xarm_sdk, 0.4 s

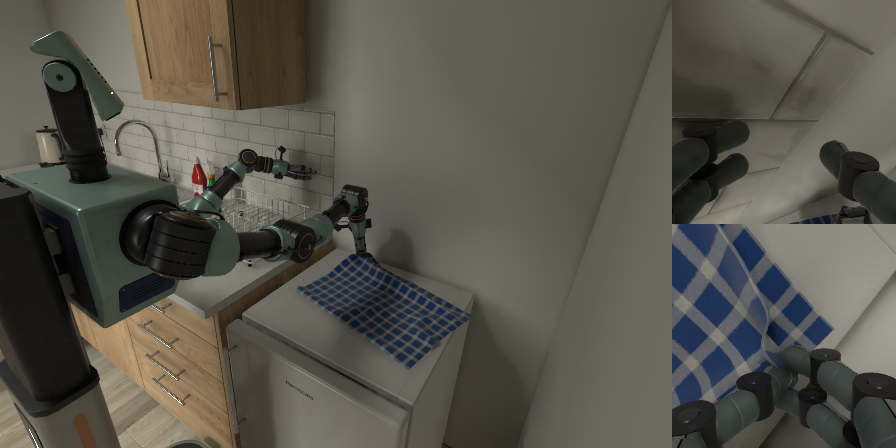R 760 -214 77, 30 1 -95, 77 59 25, 0, tips 0 -4 146, 12 7 148, -12 -3 144. L 805 50 302, 73 -63 -25, -49 -75 45, 43, tips 0 31 145, 12 -29 147, -12 -30 147. Camera -232 -759 683, 76 50 -41, 56 -83 2
right.set_servo_cartesian([760.2, -214.0, 77.5, 165.4, 9.7, 124.9])
right.set_gripper_position(0)
right.move_thumb(0.0, -4.0, 145.5)
right.move_index(11.5, 6.6, 148.3)
right.move_middle(-11.5, -2.6, 143.9)
left.set_servo_cartesian([804.9, 50.1, 301.9, 118.8, -59.3, 23.9])
left.set_gripper_position(289)
left.move_thumb(0.0, 30.7, 145.4)
left.move_index(11.5, -29.0, 146.5)
left.move_middle(-11.5, -29.6, 146.7)

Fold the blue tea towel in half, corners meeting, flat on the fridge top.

right.set_servo_cartesian([782.9, -207.2, 48.1, 157.8, 14.2, 123.3])
right.move_thumb(0.0, 19.3, 131.4)
right.move_index(11.5, -16.0, 136.9)
right.move_middle(-11.5, -14.2, 137.1)
left.set_servo_cartesian([804.9, 50.3, 301.9, 118.8, -59.3, 23.9])
left.set_gripper_position(288)
left.move_thumb(0.0, 31.5, 145.3)
left.move_index(11.5, -29.3, 146.6)
left.move_middle(-11.5, -30.3, 146.7)
